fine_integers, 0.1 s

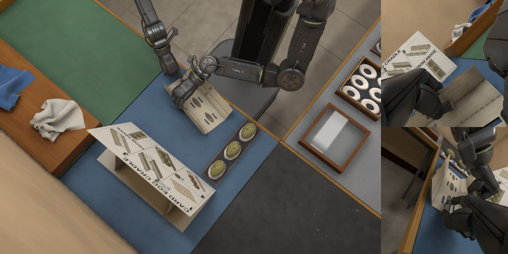R 395 -102 8, 1 3 -100, 36 93 3, 0, tips 28 66 79, 24 92 102, 5 34 54, -8 32 49, -18 31 46. L 492 -10 35, 39 -6 -92, -91 14 -40, 0, tips 12 -27 104, 18 -38 104, 4 -38 105, -10 -40 102, -23 -49 91. Base. Camera 890 391 1419, -24 -20 -95, -64 77 1
39539,-10206,759,5698,30865,438,0,2756,6574,7942,2365,9245,10204,470,3357,5376,-820,3193,4903,-1829,3142,4561,49168,-985,3550,-18430,21608,-4495,0,1233,-2670,10401,1766,-3784,10399,368,-3760,10499,-956,-3952,10249,-2350,-4931,9101,0,0,0

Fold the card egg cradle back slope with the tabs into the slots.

39488,-10347,209,5637,30927,61,0,2761,6552,7924,2361,8433,10407,494,3295,5423,-824,3205,4898,-1831,3161,4525,49518,-867,3154,-18412,21471,-4589,0,1835,-6175,8594,1568,-2371,9644,461,-2706,9847,-877,-3311,9932,-2333,-4920,9097,12,-3,-2
